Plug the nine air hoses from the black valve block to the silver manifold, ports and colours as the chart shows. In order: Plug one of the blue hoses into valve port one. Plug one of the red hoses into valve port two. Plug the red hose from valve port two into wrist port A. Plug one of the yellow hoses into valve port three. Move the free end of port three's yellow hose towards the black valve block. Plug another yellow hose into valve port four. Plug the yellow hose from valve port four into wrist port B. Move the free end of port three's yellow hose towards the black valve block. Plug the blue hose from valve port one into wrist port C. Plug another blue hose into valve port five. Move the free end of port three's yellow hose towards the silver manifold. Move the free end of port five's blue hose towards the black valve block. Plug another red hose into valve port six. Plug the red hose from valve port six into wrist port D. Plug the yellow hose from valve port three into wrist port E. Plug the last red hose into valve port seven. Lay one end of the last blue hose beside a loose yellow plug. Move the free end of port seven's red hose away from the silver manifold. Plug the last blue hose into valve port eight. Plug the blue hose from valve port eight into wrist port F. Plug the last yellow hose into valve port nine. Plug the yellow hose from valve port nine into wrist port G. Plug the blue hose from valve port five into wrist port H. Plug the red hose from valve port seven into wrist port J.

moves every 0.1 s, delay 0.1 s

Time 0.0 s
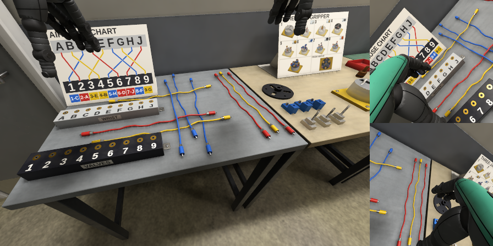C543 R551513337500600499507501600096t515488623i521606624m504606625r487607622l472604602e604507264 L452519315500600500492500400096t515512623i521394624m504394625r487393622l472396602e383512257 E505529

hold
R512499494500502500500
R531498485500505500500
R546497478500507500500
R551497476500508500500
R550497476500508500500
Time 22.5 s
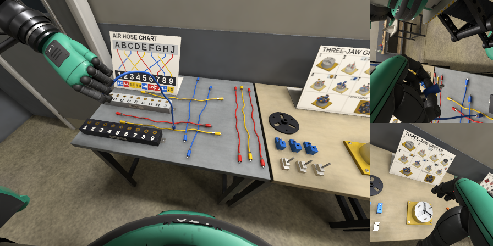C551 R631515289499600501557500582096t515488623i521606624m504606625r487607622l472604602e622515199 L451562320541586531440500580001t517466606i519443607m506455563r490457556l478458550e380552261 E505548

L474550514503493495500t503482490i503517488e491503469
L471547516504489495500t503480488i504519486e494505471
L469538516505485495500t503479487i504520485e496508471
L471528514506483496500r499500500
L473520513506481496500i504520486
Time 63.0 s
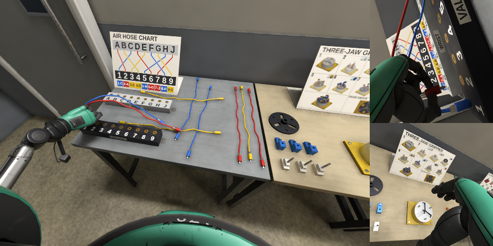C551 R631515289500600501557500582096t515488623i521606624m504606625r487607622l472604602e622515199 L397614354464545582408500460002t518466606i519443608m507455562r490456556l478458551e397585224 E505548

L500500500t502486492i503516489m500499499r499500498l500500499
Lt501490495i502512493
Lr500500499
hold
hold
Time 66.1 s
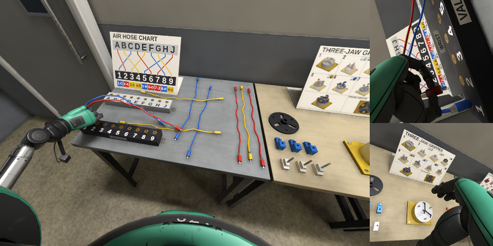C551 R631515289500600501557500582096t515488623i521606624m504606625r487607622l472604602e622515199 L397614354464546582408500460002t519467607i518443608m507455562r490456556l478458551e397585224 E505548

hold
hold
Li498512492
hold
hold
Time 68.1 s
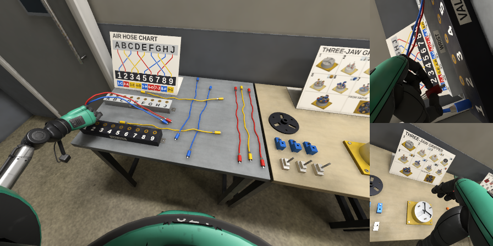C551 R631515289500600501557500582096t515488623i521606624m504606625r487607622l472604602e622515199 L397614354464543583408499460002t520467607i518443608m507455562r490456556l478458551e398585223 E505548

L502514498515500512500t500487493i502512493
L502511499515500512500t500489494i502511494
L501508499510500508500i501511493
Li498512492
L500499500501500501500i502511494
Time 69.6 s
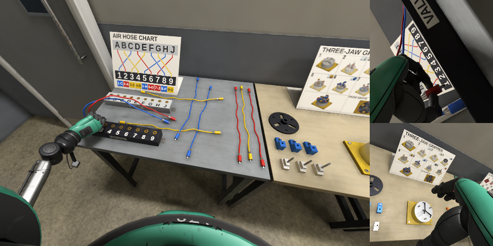C551 R631515289500600501557500582096t515488623i521606624m504606625r487607622l472604602e622515199 L397618354459520589409492459002t519467607i518443609m507455562r490456556l478458551e409593221 E505548

L500507499500500499500
L500508499
L500507500
L500506500
L500505500
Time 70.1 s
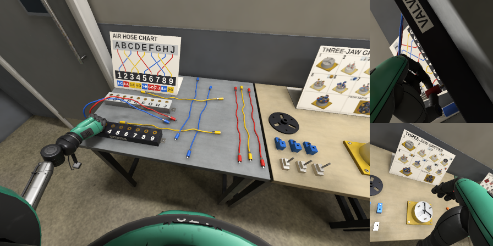C551 R631515289500600501557500582096t515488623i521606624m504606625r487607622l472604602e622515199 L397621354459520589409493459002t519467607i518443609m507455562r490456556l478458551e412595221 E505548

L500504500t501486492i503513491
Lt501484491i503516489
Lt502482490i504518488
Lt502480488i504519486
Lt503478486i504521484
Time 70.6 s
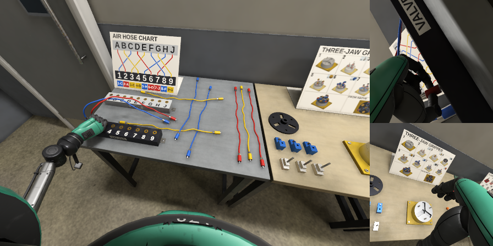C551 R631515290499600501557500582096t515488623i521606624m504606625r487607622l472604602e622515199 L397622354459520589409493459002t518466607i519443609m507455562r490456556l478458551e412595222 E505548

Lt503477485i505522483
hold
hold
hold
hold
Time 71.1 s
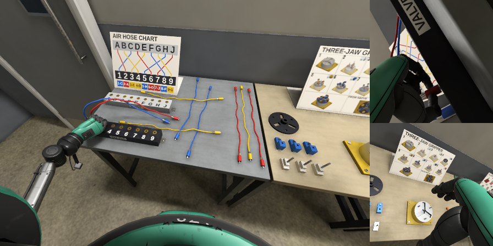C551 R631515290499600501557500582096t515488623i521606624m504606625r487607622l472604602e622515199 L397622354459520589409493459002t518466607i518443609m507455562r490456556l478458551e412595222 E505548

hold
hold
hold
hold
L499505500
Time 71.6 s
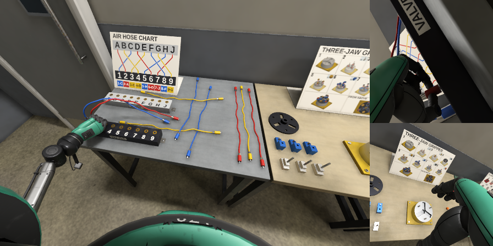C551 R631515290499600501557500582096t515488623i521606624m504606625r487607622l472604602e622515199 L397622354459520589409493459002t518466607i518443609m507455562r490456556l478458551e412595222 E505548

L498508499
L497511499
L497513499
L496514498
L495513498
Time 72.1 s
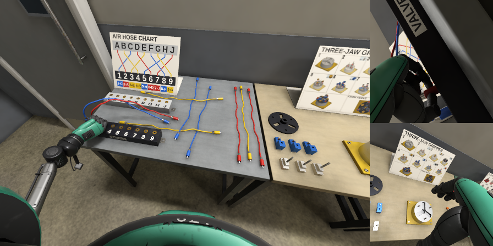C551 R631515290499600501557500582096t515488623i521606624m504606625r487607622l472604602e621515200 L397624354459520589409493460001t517465606i518442609m507455562r490456556l478458551e413596223 E505548

L494511498
L494509497
L494509497
L493509497
hold
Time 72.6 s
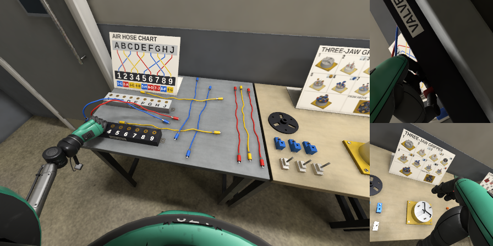C551 R631515290499600501557500582096t515488623i521606624m504606625r487607622l472604602e621515200 L396624354459520589409493460001t517465606i518442609m507455562r490456556l478458551e414596223 E505548

hold
hold
hold
L498504498
L502500500
L502498500
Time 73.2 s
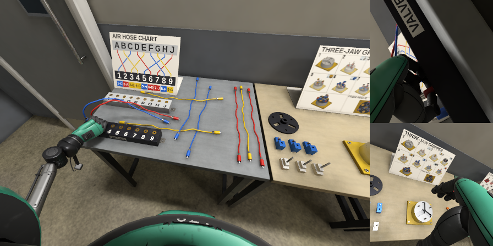C551 R631515289499600501557500582096t515488623i521606624m504606625r487607622l472604602e622515199 L397624354459521589409493459001t518465606i518442609m507455562r490456556l478458551e413596222 E505548

L501497499e494496497
Le495497498
hold
L500498499500500500500
hold
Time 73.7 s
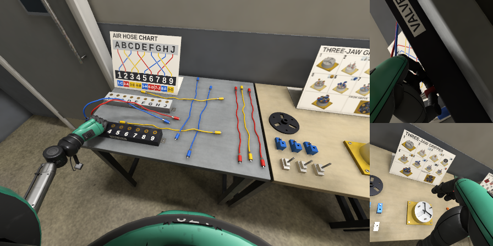C551 R631515289500600501557500582096t515488623i521606624m504606625r487607622l472604602e622515199 L397624353459521589409493459001t519465607i518442609m507455562r490456556l478458551e412595221 E505548

hold
hold
L501499499t501488493i503513492
L501500499t499500500i500501500
Lt500501500i500499500
L500501500t500501500i500498500
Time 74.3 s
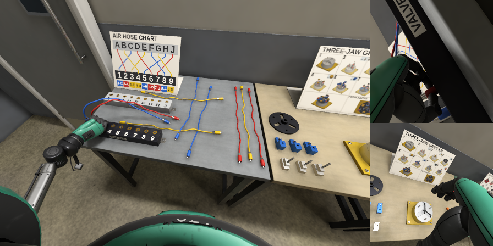C551 R631515289500600501557500582096t515488623i521606624m504606625r487607622l472604602e622515199 L397623353459521589409493459003t518467607i518442610m507455562r490456556l478458551e412595222 E505548

Lt501502499i500498499
L500500499t500503499i499497499
L503498492t499509500i499491499m500501504r500502503l500502503
L506495486t499506500i499492499m500501506r500501503l500501503
L508491483t499503500i500495499m500500506r500502506l501502506
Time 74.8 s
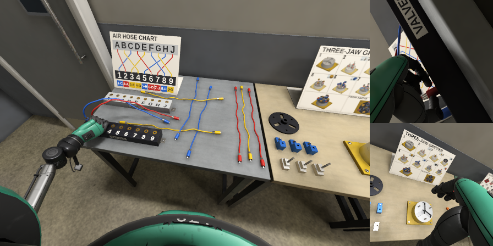C551 R631515289500600501557500582096t515488623i521606624m504606625r487607622l472604602e622515199 L398623351459521589409493459014t518474607i517433608m507456566r490458558l478459553e412594218 E505548

L507487484m500500506r500501504l501501503
L506484486i500501500m500500506
L505483488r500500502l500500502
L505483489
L506484490499500500500r500500502
